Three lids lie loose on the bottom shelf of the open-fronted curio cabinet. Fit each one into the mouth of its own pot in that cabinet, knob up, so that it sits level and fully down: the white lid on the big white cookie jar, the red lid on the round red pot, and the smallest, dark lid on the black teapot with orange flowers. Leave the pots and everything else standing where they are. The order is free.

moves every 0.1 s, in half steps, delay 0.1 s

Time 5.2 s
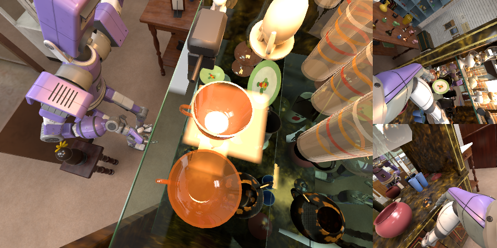C569 R451735324579549536535513407057t515498625i515595626m506544575r490540566e331702317 L465583405551500414422459453096t515512623i521394624m504394625r487393622e423618492

R578518455493508511500t500511500i500489500e587548469
R584518453490508509500t500505500i500495500e593544477
R586518453490510509500t500503500i500496500e595538488
R583520456490510509500t500503500e593530496
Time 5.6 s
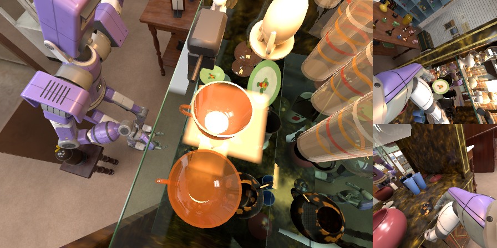C569 R468739314578556529529509405038t515510625i515582625m506544575r490540566e349712311 L465583405551500414422459453096t515512623i521394624m504394625r487393622e423618492

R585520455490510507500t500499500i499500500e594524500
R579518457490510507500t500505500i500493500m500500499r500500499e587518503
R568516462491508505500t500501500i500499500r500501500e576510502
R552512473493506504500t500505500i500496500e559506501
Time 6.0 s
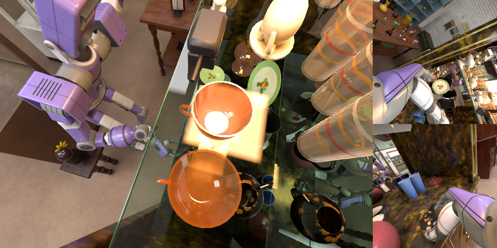C569 R486743304576562519521504402035t515511625i515579626m506544574r490540566e369718311 L465583405551500414422459453096t515512623i521394624m504394625r487393622e423618492

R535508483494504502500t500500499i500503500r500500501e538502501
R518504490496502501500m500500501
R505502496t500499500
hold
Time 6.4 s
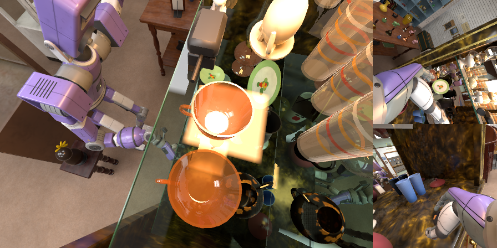C569 R494746300575565514518500402032t515514624i515579626m506544574r490540566e379718311 L465583405551500414422459453096t515512623i521394624m504394625r487393622e423618492

R500500500
hold
R498500494
R495504485
R489508472
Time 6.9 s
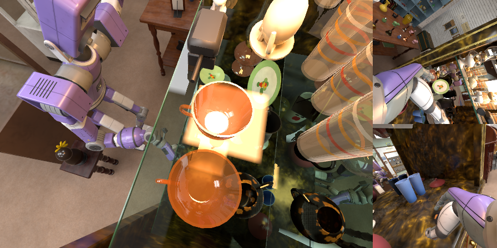C569 R494746299575565514518500402033t515514624i515580626m506544575r490540567e379718310 L465583405551500414422459453096t515512623i521394624m504394625r487393622e423618492

R485512459
R488518454
R494524460
R503526476
